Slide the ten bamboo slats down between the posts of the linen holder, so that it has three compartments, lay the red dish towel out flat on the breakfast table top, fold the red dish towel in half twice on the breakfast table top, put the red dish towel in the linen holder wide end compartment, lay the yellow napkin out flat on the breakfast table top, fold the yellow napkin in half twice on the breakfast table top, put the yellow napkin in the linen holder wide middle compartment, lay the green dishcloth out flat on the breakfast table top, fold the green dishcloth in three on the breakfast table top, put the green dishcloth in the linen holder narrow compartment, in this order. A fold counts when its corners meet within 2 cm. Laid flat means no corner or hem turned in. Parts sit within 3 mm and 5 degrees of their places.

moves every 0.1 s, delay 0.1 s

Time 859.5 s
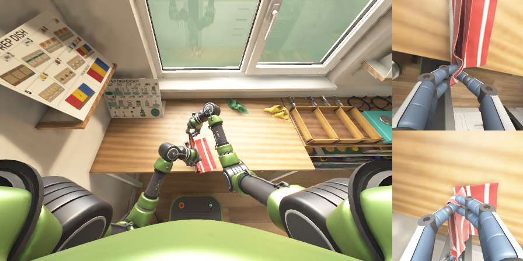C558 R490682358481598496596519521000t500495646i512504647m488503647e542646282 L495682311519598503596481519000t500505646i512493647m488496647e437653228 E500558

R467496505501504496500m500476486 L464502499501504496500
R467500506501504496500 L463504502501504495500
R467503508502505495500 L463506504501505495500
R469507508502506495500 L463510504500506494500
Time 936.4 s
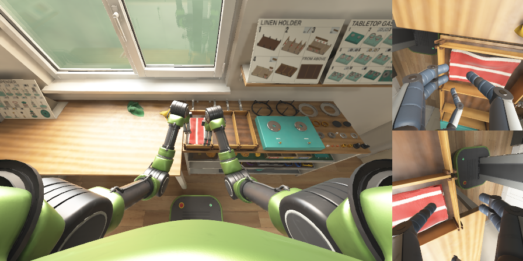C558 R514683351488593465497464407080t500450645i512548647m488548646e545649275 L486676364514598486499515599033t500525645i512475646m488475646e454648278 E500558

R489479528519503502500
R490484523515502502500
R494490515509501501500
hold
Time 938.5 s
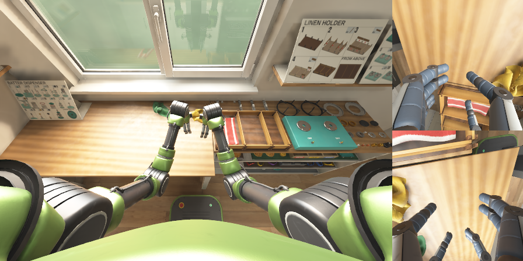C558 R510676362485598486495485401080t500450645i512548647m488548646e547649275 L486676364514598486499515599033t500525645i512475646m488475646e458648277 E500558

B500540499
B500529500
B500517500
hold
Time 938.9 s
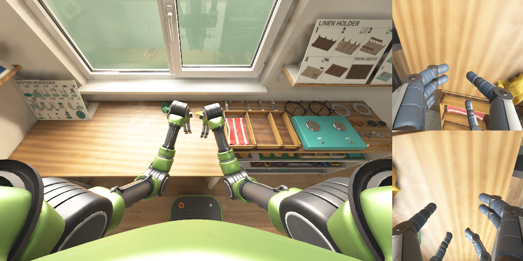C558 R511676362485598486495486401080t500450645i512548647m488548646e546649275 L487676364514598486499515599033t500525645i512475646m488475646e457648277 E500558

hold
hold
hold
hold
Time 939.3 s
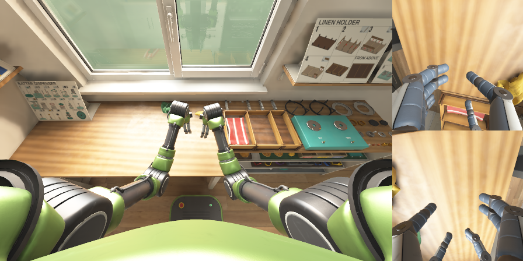C558 R510676362485598486495485401080t500450645i512548647m488548646e543649275 L486676364514598486499515599033t500525645i512475646m488475646e453648278 E500558

hold
hold
hold
hold
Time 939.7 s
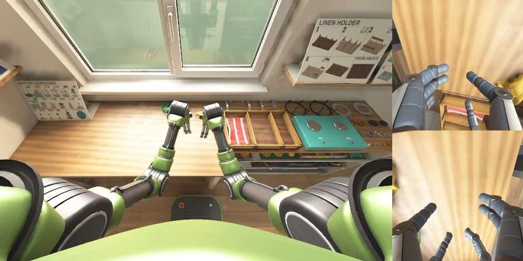C558 R510676362485598486495485401080t500450645i512548647m488548646e544649275 L486676364514598486499515599033t500525645i512475646m488475646e454648277 E500558

R506500506502500500500t500494500i500507500m500507500 L504499506502500500500t500508500i500493500m500493500
R510500515504501499500t500485500i500515500m500515500 L506499515504499501500t500516500i500484500m500484500
R517499528507502499500t500482500i500519500m500518500 L511499528507498501500t500523500i500477500m500477500
R522499538509502498500m500513500 L514500538509497501500t500526500i500474500m500474500
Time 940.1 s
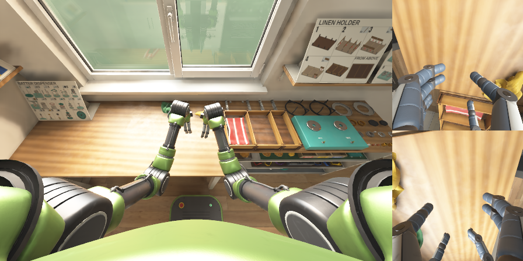C558 R512676365485598489494488401100t500441646i512558647m488558647e544649275 L487676367514598488498513599053t500536645i512465647m488466647e454648279 E500558

R526500544510503498500 L517499545511497501500t500526500i500474500m500474500
R527500547511503498500t500498500 L518499548512497502500t500520500i500479500m500479500
R528500547512503498500 L519499549512497502500t500512500
R529500547512503497500 L520499549512497502500
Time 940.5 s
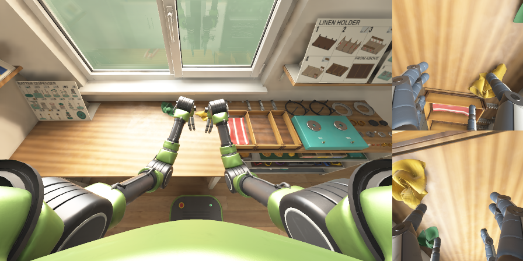C558 R520677378487599499491498400120t500431646i512568647m488568647e545647280 L492676381512599499495502600113t500566646i512435647m488435647e458644285 E500558

R530499547512503497500 L520499549512497501500t500502500
R531499547512503497500 L520499549513497501500
R530498547512503498500 L519500548513497502500
R529497546512503498500 L518500547512497502500
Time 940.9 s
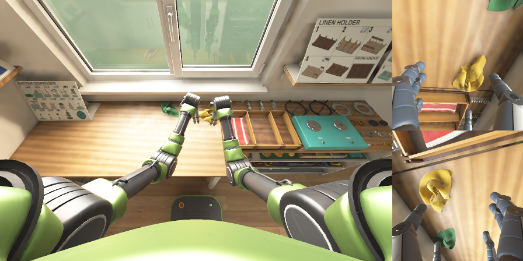C558 R529677394490599512488510401120t500431646i512568647m488568647e546645286 L498676398510599511492489599120t500569646i512432647m488432647e462638293 E500558

R525497540511502498500 L515500540511497501500
R520496532509502498500 L511499532509498501500
R512498520 L507499519
hold
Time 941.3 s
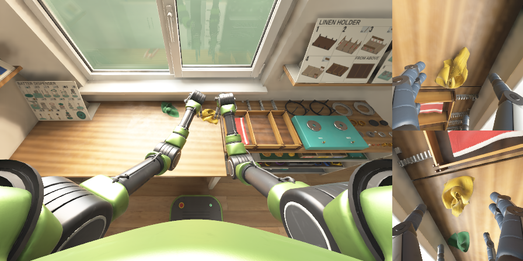C558 R537676407492597522486521403120t500431646i512568647m488568647e548642292 L503676411508597522489479597120t500569646i512432647m488432647e466632300 E500558

hold
hold
hold
hold
hold
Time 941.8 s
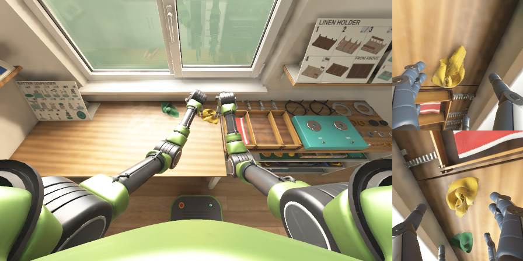C558 R538676409493597524486523404120t500431646i512568647m488568647e548641293 L504676412508597524489477597120t500569646i512432647m488432647e467631302 E500558

hold
R499498498
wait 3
R499499499
hold
hold
R500500498 L501505500499500500500t500492500i500508500m500508500
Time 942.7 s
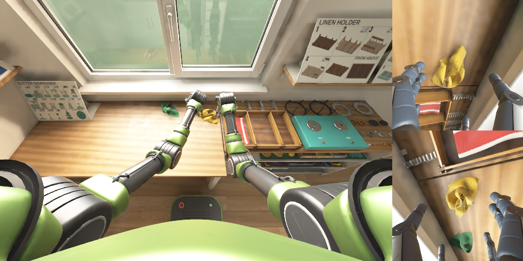C558 R537676409493597524486523404120t500431646i512568647m488568647e548641293 L504676412508597524489477597120t500569646i512432647m488432647e467631302 E500558

R501501497 L504512501497500500500t500488500i500511500m500511500
R503502495 L509524502495500500500t500489500i500511500m500511500
R505502494 L512533502493500500500t500489499i500510499m500510499
R507502492 L513538502492501500500t500489500i500511500m500511500
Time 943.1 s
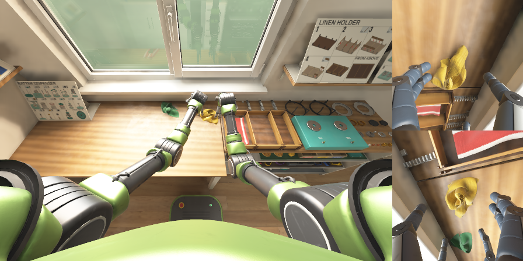C558 R538676408493597524486523404120t500431646i512568647m488568647e548641293 L505680413508597522489479597099t500558646i512442647m488442647e468629304 E500558

R507503491 L511539501491501501500t500488500i500511500m500511500
R507503490 L509537497492501501500t500488500i500512500m500512500
R507503490 L506534493493500501500t500488500i500512500m500512500
R506503492 L504527491495500501500t500488500i500512500m500512500
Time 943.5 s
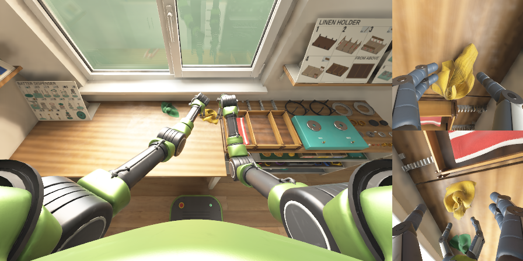C558 R540677405493597524486523404120t500431646i512568647m488568647e549643290 L509694413507599511490490599068t500543646i512457647m488458647e473619311 E500558

R505502494 L502519491t500488500i500512500m500512500
R503500496 L500510493498501500500t500488500i500512500m500512500
Lt500492500m500508500
Lt500492498i500507499m500507499
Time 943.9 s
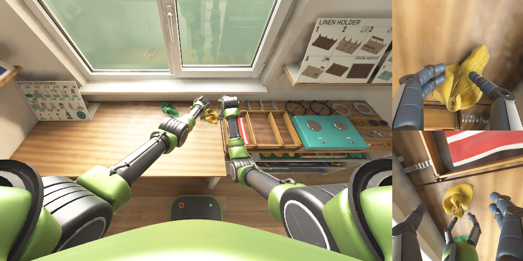C558 R542678404493597524486523404120t500431646i512568647m488568647e550644288 L510700411506600507490493599039t500528646i512472647m488472647e476610317 E500558

Lt500497500i500503500m500503500
Lt500494499i500505499m500505499
L499498497t500485495i500512497m500512497
Lt500498500i500502500m500502500
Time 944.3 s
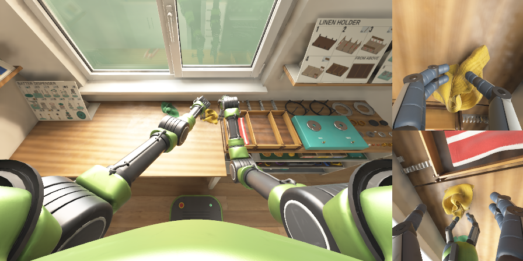C558 R542678404493597524486523404120t500431646i512568647m488568647e550644288 L510701411506600507491494599027t500521645i512478646m488478646e476608318 E500558

Lt500505502
hold
hold
hold
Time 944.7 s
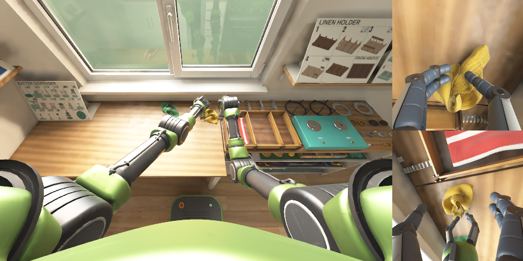C558 R542678404493597524486523404120t500431646i512568647m488568647e550644288 L510701411506600507491494599027t500523646i512479646m488479646e476608318 E500558

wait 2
L498497497e499506498
Re500504503 Le496518493
Re500508504 Le495530489
R499498499e500514505 Le495537487
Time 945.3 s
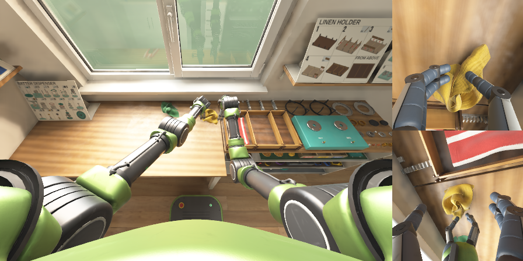C558 R542678404493597524486523404120t500431646i512568647m488568647e550643288 L510700411506600507491494599027t500523646i512479646m488479646e476609317 E500558

Re500517506 Le495539489
Re500520507 L499498498e496538491
Re500521508 Le497536493
Re500522509 Le498533495
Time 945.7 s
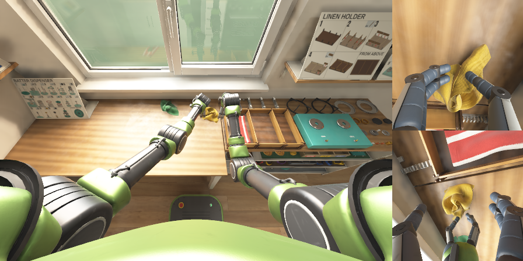C558 R542672404493597524486523404120t500431646i512568647m488568647e550642289 L510693411506600507491494599027t500523646i512479646m488479646e474616313 E500558

Re500520509 Le498530497
R500499499e500518508 Le499525498
R500500499e500515507 Le500520500
Re500511506 L499500498
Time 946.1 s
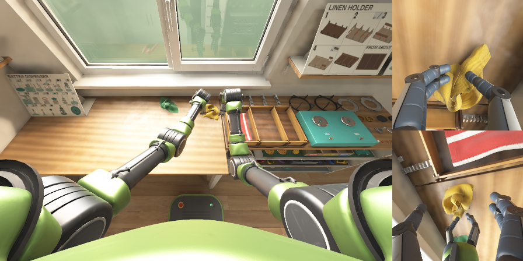C558 R542664404493597524486523404120t500431646i512568647m488568647e550641291 L510686411506600507491494599027t500523646i512479646m488479646e473619311 E500558

hold
hold
hold
hold
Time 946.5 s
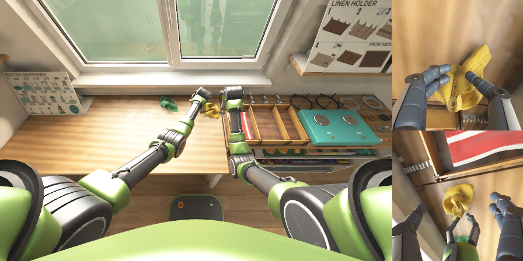C558 R542661404493597524486523404120t500431646i512568647m488568647e550641292 L510683411506600507491494599027t500523646i512479646m488479646e473621310 E500558

L500503499
L500506499
L500509498
L500509498499499500500
L500509497
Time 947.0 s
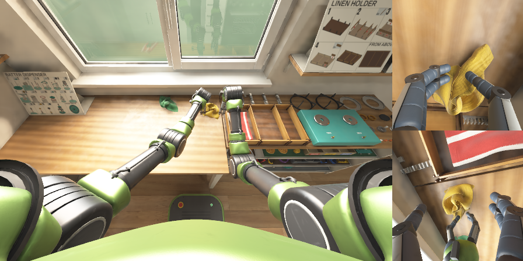C558 R542661404493597524486523404120t500431646i512568647m488568647e550641292 L510685411506600507491494599027t500523646i512479646m488479646e473620311 E500558

L501509498
L501510497499500500500
L501510498
L500507498
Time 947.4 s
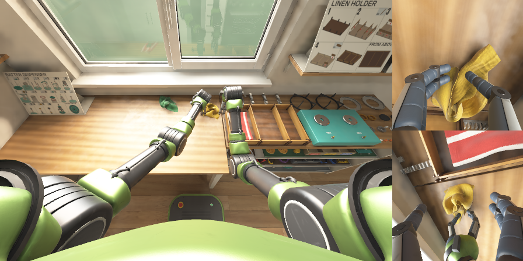C558 R542661404493597524486523404120t500431646i512568647m488568647e550641292 L510688411506600506490495599027t500523646i512479646m488479646e473619312 E500558

hold
hold
hold
hold
hold
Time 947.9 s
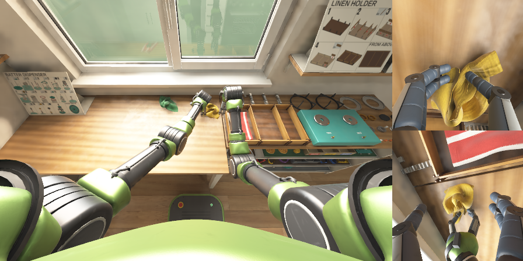C558 R542661404493597524486523404120t500431646i512568647m488568647e550641292 L511690411506600505490495599027t500523646i512479646m488479646e474618312 E500558

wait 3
L499500496501500500500t500495499i500504500m500504500
L499500495502500500500t500495500
L500501497501500500500t500495500i500504500m500504500
L500500501t500496500i500504500m500504500
L500500504499500500500t500495500i500504500m500504500
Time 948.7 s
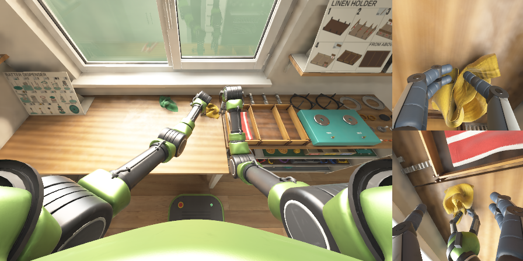C558 R542661404493597524486523404120t500431646i512568647m488568647e550641292 L511690410506600507490494599019t500518645i512482646m488482646e473620311 E500558

L500499505498500500500t500495500i500504500m500504500
L499499505t500496500i500504500m500504500
L499499504498500499500t500495500i500504500m500504500
Lt500496500i500504500m500505500
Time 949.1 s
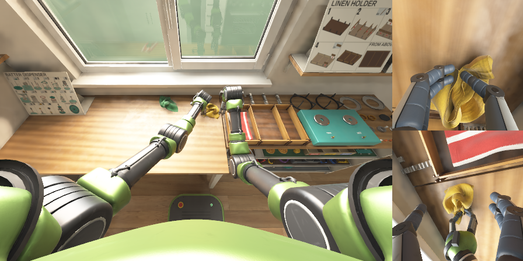C558 R542661404493597524486523404120t500431646i512568647m488568647e550641292 L511690412506600505490496599009t500513645i512487646m488487646e475615314 E500558

L498498500t500496500i500505500m500505500
Lt500496500i500505500m500505500
Lt500495500i500505500m500505500
L499499498t500494500i500505500m500506500
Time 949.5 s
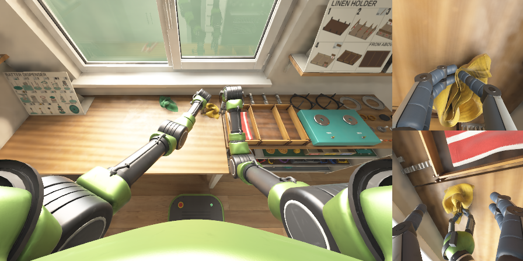C558 R542661404493597524486523404120t500431646i512568647m488568647e550641292 L511690412507600504490497599001t500509646i512491647m488490647e475613316 E500558

Lt500499499i500506499m500507499
Li500508499m500506499
Lt500495498i500503499m500505498
Lt500483493i500510495m500512494
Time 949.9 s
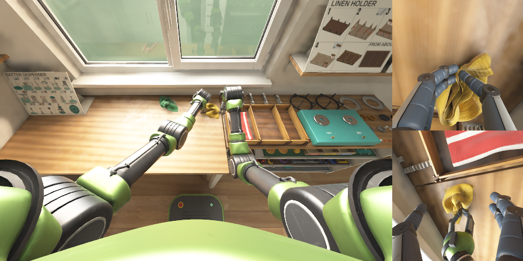C558 R542661404493597524486523404120t500431646i512568647m488568647e550641292 L511690413507600504490497599000t500510647i512494648m488492648e475613316 E500558

Lt500472485i500518490m500520489
Lt500467479i500524486m500527485
hold
Li500524486
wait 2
R501497496 L499498498
R503495493499500501500 L499495498
R505492488499500502500 L498490496
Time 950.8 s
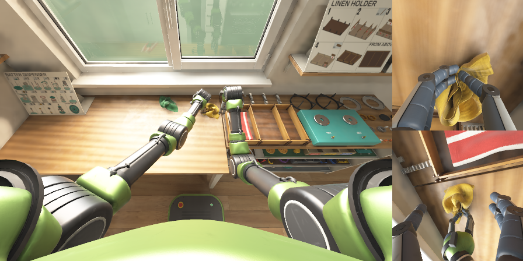C558 R542661404493597524486523404120t500431646i512568647m488568647e550641292 L511690413507600504490497599000t500509646i512494647m488492648e475613316 E500558

R507489484498499503500 L498483495
R509488481498499504500 L496476492
R510487479498499504500 L494469489501500500500
R511488479497500504500 L493462484
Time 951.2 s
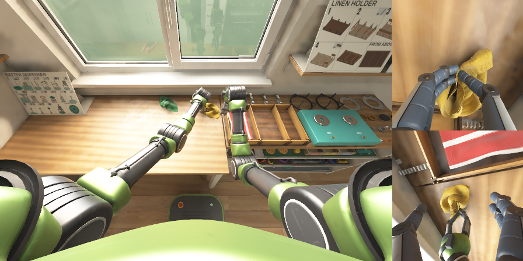C558 R544658400490597523486521403120t500431646i512568647m488568647e551642290 L510686412507600504490497599000t500509646i512494647m488492648e474617313 E500558

R511488480497500504500 L491456479502500500500
R511488480497499504500 L490450472502500499500
R511488481498499504500 L489446468
R509490483498499504500 L490450469501500499500
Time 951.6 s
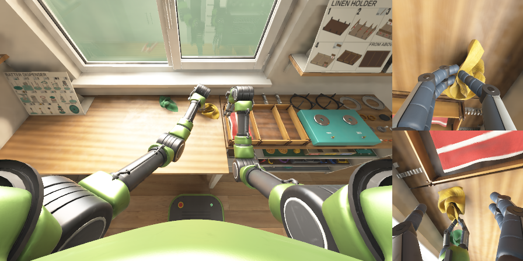C558 R548655393485597520485518403120t500431646i512568647m488568647e553644288 L508674406507600506490495599000t500509646i512494647m488492648e471626306 E500558

R506492487 L491459474
R504494491 L494474482
R501497495499500501500
R500498498
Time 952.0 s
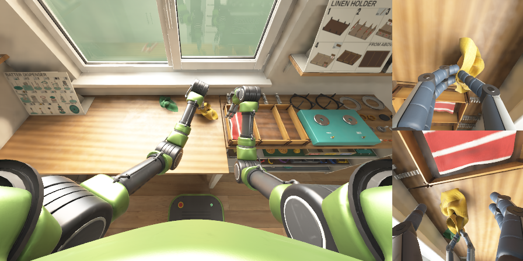C558 R550652389482597518486516402120t500431646i512568647m488568647e555644287 L505660398508599507490493599000t500509646i512494647m488492648e468631301 E500558

hold
hold
hold
hold
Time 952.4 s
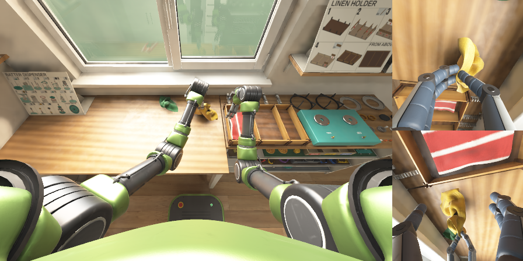C558 R550652389481597517485515402120t500431646i512568647m488568647e555644287 L505659397508599507490494599000t500509646i512494647m488492648e468631301 E500558

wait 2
R498500494500500501500 L497490494501500500500
R497502489500500502500 L494480487502500500500
R495504481499500504500 L489466477503500500500
R494505474499501505500 L484457468504500499500
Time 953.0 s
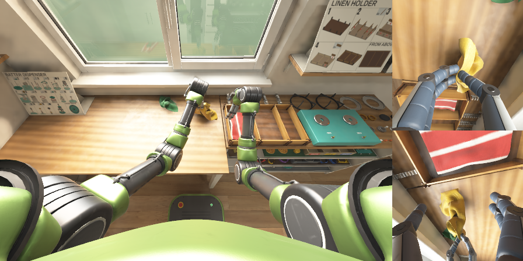C558 R550652387480596517485515402120t500431646i512568647m488568647e555645286 L504655395508599508490493599000t500509646i512494647m488492648e468632300 E500558

R493506470499501506500 L481453464505500499500
R494507469499501507500 L479454463505500499500
R493508469499501507500 L479459464505499499500
R493509468498500507500 L480464464504499499500
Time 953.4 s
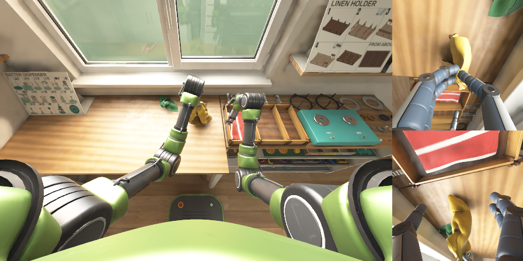C558 R548654379474595517483513402120t500431646i512568647m488568647e555648279 L499641385509599514489487599000t500509646i512494647m488492648e466636295 E500558

R493508468498500507500 L481468465504499499500
R493508468498500507500 L481472465505500499500
R493508469499501507500 L481476466505500499500
R492508470499501507500 L482480467505499499500
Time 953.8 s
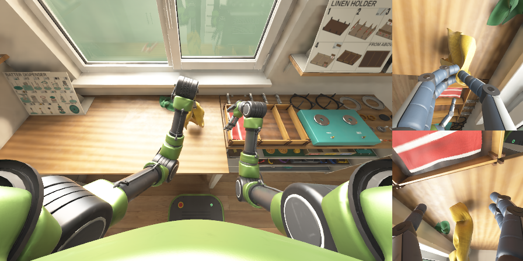C558 R546657369467593515482509402120t500431646i512568647m488568647e555651270 L493631374511598519488482598000t500509646i512495647m488492648e464640291 E500558

R493507473499501506500 L484484472504499499500
R494505478499500505500 L487488478
R496503486 L491493486502500500500
hold
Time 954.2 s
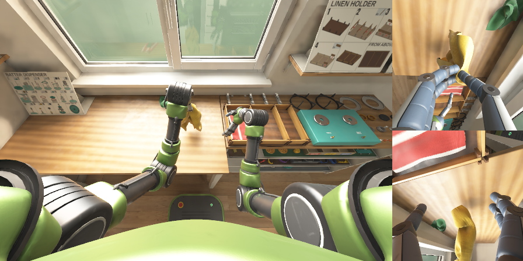C558 R544659361461591515481507402120t500431646i512568647m488568647e555653262 L488627366511597524487478597000t500509646i512495647m488492648e462643286 E500558

hold
hold
hold
hold
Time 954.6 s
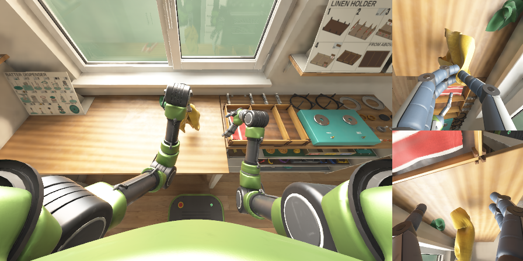C558 R544660360460591514481507402120t500431646i512568647m488568647e555653260 L487626365511596524488477597000t500509646i512495647m488492648e461643285 E500558

hold
R499495499e500497501 L500496499e500496501
R499489499e500490501 L500489499e500490501
R499480499e500481501 L500481499e500481501
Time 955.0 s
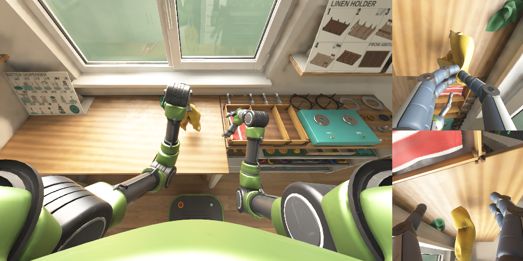C558 R543659360460591514481507402120t500431646i512568647m488568647e555653260 L487626365511596524488477597000t500509646i512495647m488492648e461644285 E500558

R500472499e500475502 L499472499e501474502
R500465499e501471505 L499465498e502469505
R500466499e500471504 L499465498e502469504
R499468499e500471503 L499468499e501470503
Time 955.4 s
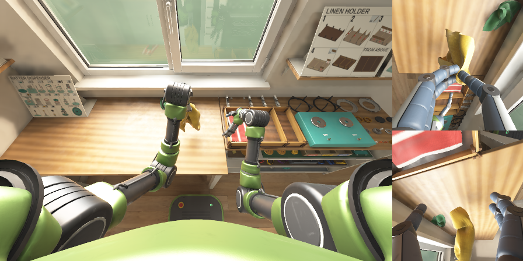C558 R544658360460591514481507402120t500431646i512568647m488568647e555654261 L487625365511596524488477597000t500509646i512495647m488492648e462644286 E500558

R499471499e500472501 L500471499e500471501
R499470499e500472502 L500471499e500471501
R500471499e500472501 L500472499e500472500
R500472499e500472501 L499472499e500472500
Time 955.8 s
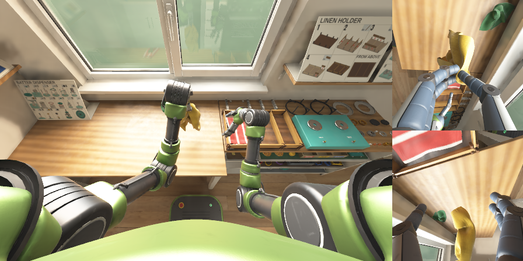C558 R543658360460591514481507402120t500431646i512568647m488568647e555654261 L487624365511596524488477597000t500509646i512495647m488492648e462644286 E500558

R500473499e500472500 L499473499e499472500
R499473499e500472500 L499473499e499472499
R499476499e500472498 L499476499e498473497
R499483499e500478498 L499483499e498479496
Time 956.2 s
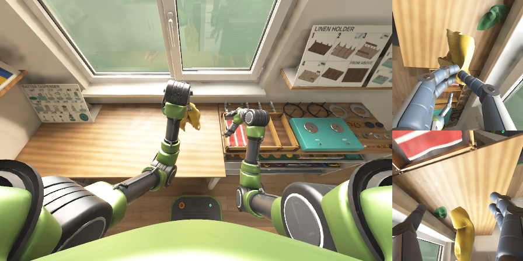C558 R544658360460591514481507402120t500431646i512568647m488568647e555654261 L487625365511596524488477597000t500509646i512495647m488492648e462644286 E500558

hold
hold
hold
hold
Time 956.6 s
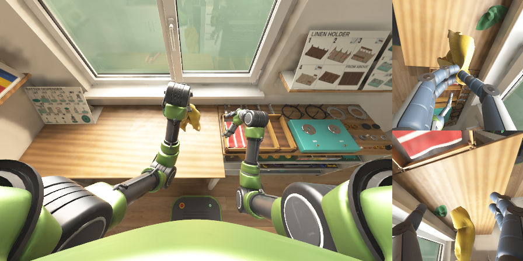C558 R543660360460591514481507402120t500431646i512568647m488568647e555653260 L487626365511596524488477597000t500509646i512495647m488492648e461643285 E500558

hold
hold
hold
hold
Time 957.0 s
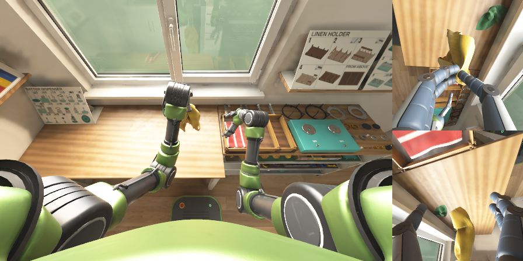C558 R543660360460591514481507402120t500431646i512568647m488568647e555653260 L487626365511596524488477597000t500509646i512495647m488492648e461643285 E500558

hold
hold
hold
hold
